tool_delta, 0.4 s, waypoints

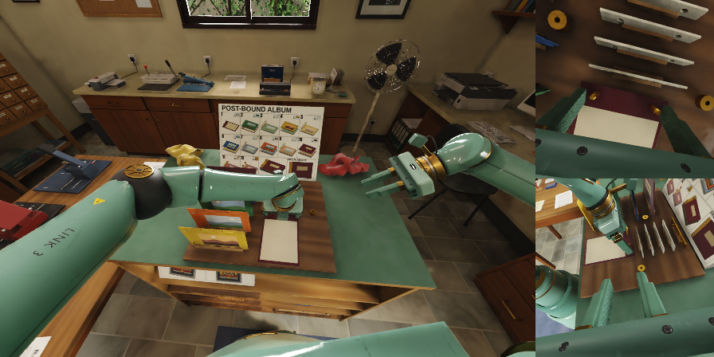R 279 371 324, -79 61 5, 6 1 100, 32. L 48 530 347, 3 96 29, 100 0 -8, 98. Base. Head -7 46. Camera 569, 0 72 70, 100 0 0

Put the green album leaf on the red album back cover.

R506500510500500500500 L525503418485505528500 B500500500 E500500
